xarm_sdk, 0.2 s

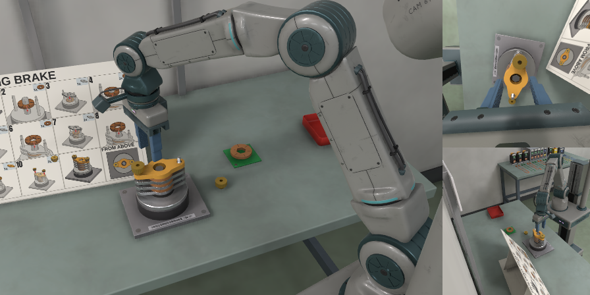R 542 244 1028, 0 0 -100, 100 9 0, 48. Camera -237 526 1657, 68 -40 -61, -52 -86 -1
arm.set_servo_cartesian([541.5, 244.0, 1027.9, -179.7, 0.1, 95.3])
arm.set_gripper_position(370)

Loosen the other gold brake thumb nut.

arm.set_servo_cartesian([542.8, 272.2, 1004.8, -180.2, 0.1, 67.6])
